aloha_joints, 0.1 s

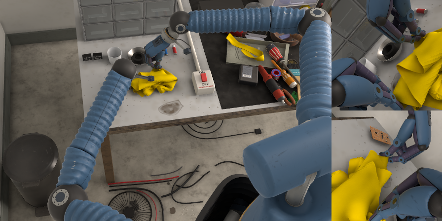R joints 93 71 -93 104 100 -50 -25, 714 -419 36, -2 -3 -100, 61 79 -3, 0, tips 16 27 144, 16 40 141, 7 38 71, -10 36 57. L joints 84 6 -81 84 57 -62 29, 753 -281 37, 0 0 -100, -64 77 0, 0, tips 16 -30 144, 15 -43 143, 6 -37 77, -9 -36 58. Torso joints 234. Camera 142 472 1370, 27 -47 -84, -82 -57 5
[1.459, 0.101, -1.409, 1.462, 0.993, -1.090, 0.511, 0.00, 0.016, -0.030, 0.144, 0.015, -0.043, 0.143, 0.006, -0.037, 0.077, -0.009, -0.036, 0.058, 1.624, 1.235, -1.621, 1.811, 1.745, -0.866, -0.435, 0.00, 0.016, 0.027, 0.144, 0.016, 0.040, 0.141, 0.007, 0.038, 0.071, -0.010, 0.036, 0.057, 0.234]

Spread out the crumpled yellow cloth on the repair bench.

[1.476, 0.117, -1.389, 1.477, 1.038, -1.104, 0.461, 0.00, 0.018, -0.070, 0.136, 0.023, -0.007, 0.118, 0.007, -0.037, 0.073, -0.009, -0.036, 0.058, 1.642, 1.268, -1.609, 1.863, 1.685, -0.848, -0.290, 0.00, 0.018, 0.068, 0.138, 0.022, 0.010, 0.120, 0.007, 0.037, 0.067, -0.010, 0.036, 0.057, 0.234]
